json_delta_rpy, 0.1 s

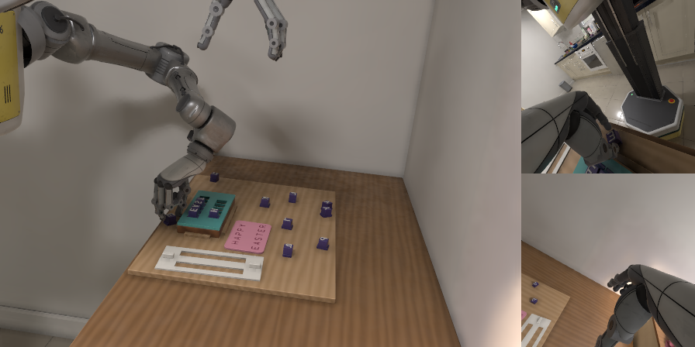R 630 6 1321, 0 0 -100, 100 0 0, 104, tips 9 -10 133, 25 112 135, 7 113 135, -11 113 131. L 410 260 881, -1 0 -100, 54 84 0, 14, tips 15 -29 134, 17 -72 135, 7 -47 80, -11 -44 71. Base. Camera 901 -885 1431, -22 92 -33, 96 27 9

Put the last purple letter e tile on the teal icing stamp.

{"left": {"position": {"x": -0.2, "y": 0.0, "z": -2.4}, "grip": 0.14}}
